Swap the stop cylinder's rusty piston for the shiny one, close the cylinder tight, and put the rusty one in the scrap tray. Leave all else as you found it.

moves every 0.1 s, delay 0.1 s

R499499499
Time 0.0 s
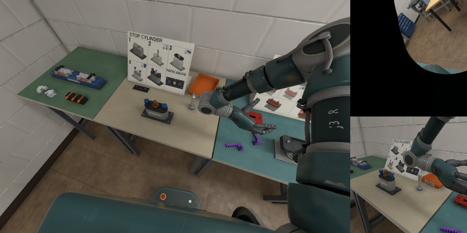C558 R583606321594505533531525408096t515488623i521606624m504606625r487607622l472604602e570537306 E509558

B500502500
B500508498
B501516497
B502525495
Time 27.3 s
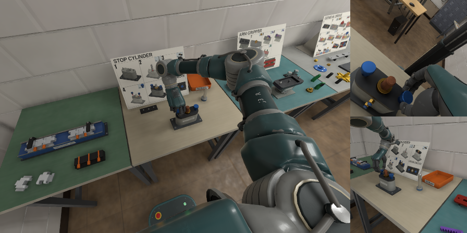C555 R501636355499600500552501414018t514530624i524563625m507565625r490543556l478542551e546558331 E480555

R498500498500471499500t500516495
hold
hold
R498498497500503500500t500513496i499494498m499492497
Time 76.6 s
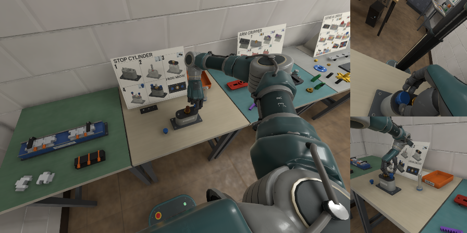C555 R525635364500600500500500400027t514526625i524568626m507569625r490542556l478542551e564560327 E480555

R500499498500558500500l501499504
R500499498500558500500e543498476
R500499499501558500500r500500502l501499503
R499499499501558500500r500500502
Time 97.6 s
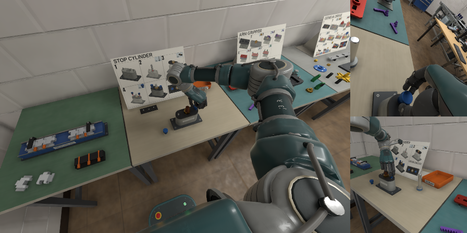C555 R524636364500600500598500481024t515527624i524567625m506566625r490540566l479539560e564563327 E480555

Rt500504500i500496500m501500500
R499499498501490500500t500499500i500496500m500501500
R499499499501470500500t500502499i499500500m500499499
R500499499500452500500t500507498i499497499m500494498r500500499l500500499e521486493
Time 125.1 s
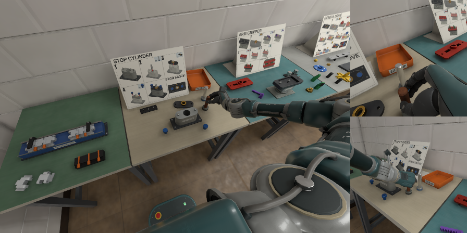C555 R545644382438571534548500588013t515532624i523562625m506560625r490543556l478541551e606563293 E480555

Rt501503499i500499499m500498499
R500500499t500499500i500501500m500501500
Rt499499500i499501500m500502500
Rt499499500i500502500m500503500
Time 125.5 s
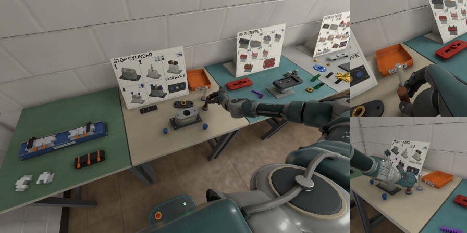C555 R545645382438571534548500588015t516531624i524562625m506560625r490543556l478541551e606563293 E480555

Rt499498500i500503500m500503500
Rt500494499i500506500m500507500r500499501l500499501
Rt500489499i500511500m500512500r500499502l501498503
Rt500489500i500510500m500512500r500498506l501498505
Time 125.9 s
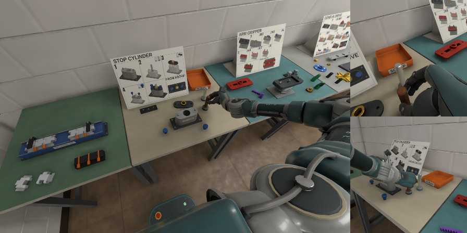C555 R545645382438571534548500588025t515527624i523567625m506566625r490542556l478541551e606563293 E480555

Rr500499504
hold
Rr500498503l500500502
R500498498r500498503
R504493496r500499503l500500502
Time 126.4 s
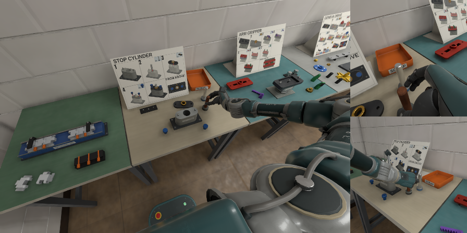C555 R545645382438571534548500588044t515517624i523576625m506576625r490540562l479539556e606563293 E480555

R509486494500500499500l500500502
R513479493498500496500r500501501
R512476496496500493500r500501501l500500502
R505478507494500488500r500501501
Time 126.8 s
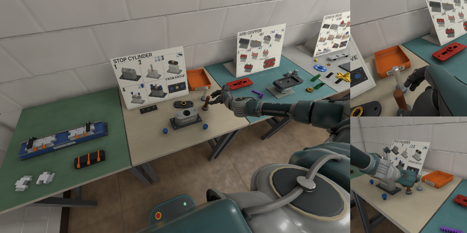C555 R548640380440573533548500587044t515517624i523576625m506576625r490539565l478539558e608560289 E480555

R497482517491500484500r500500501
R492484523489499482500
R491486526488499480500
R487488536485500473500e463498550
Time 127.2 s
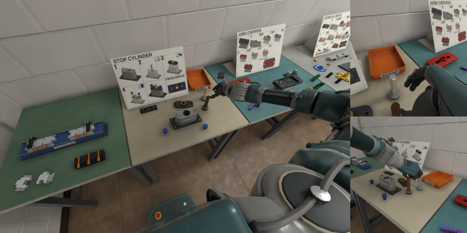C555 R550634385453584527549500587044t515517624i523576625m506576625r490540566l478539560e606558293 E480555

R483491543482500469500
R482495538484499472500
R487502524489499480500
R495502510495500489500
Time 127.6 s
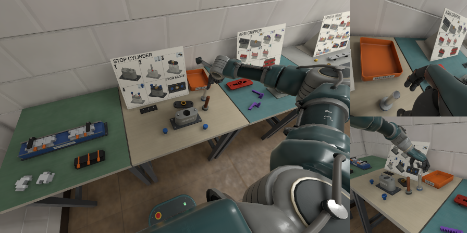C555 R546630399486599507548501588044t515517624i523576625m506576625r490540566l478539560e588558313 E480555

hold
hold
hold
R498502499
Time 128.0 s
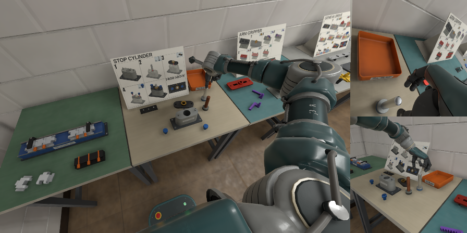C555 R545631403500600500548500588044t515517624i523576625m506576625r490540566l478539560e583558317 E480555

R496508498
R496515497
R497520496
R499523497
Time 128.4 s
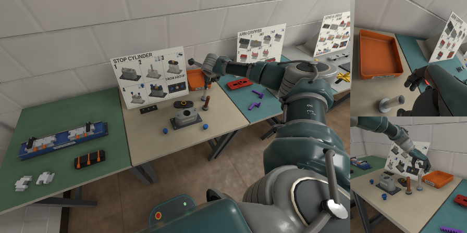C555 R544634403500600500548500588044t515517624i523576625m506576625r490540566l478539560e582559318 E480555

R500520498
R500515498
R499507499
hold
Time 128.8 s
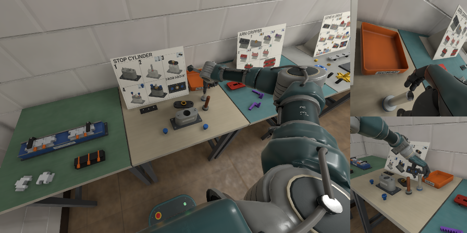C555 R544642402500600500548500588044t515517624i523576625m506576625r490540566l478539560e580563318 E480555

hold
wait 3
R500498498
hold
hold
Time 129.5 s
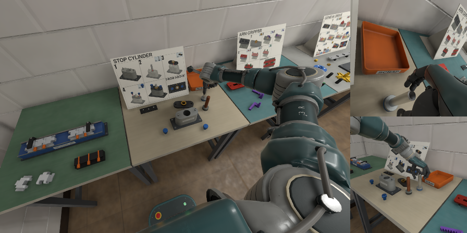C555 R544643402500600500548500588044t515517624i523576625m506576625r490540566l478539560e580563319 E480555

hold
Rt500503500i500498500m500498500
Rt500505500i500496500m500495500
hold
Rt500504500i500496500m500495500
Rt500504500i500497500m500495500
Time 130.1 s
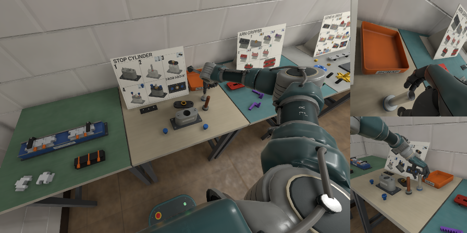C555 R544643402500600500548500588036t515521624i523573625m506572625r490540566l478539560e580563319 E480555

Rt500504500i500497500m500495500
Rt500504500i500497500m500495500
Rt500504500i500497500m500495500
Rt500504500i500497500m500495500
